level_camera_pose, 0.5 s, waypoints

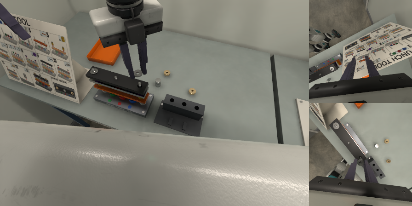R -51 287 258, 0 100 0, 91 0 42, 27. L -423 246 384, 0 100 0, -78 0 62, 38. Base. Head 5 62. Camera 508, 0 88 47, 100 0 0
R487572315500600500591500542027 L394561346500600500422500562038 B500500500 E500500

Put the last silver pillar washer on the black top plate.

R487578315500600500591500542017
